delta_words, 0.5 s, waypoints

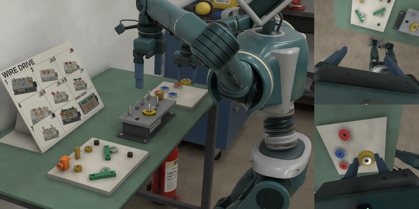R 142 723 1859, 0 100 0, 95 0 -31, 47. L -11 470 1228, 0 100 0, 42 0 91, 110. Base. Camera 791, 1 41 91, 100 -3 0

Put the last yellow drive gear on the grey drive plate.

R left 3 up 23 near 4 tipaway 0 close 10 L right 0 B500500500
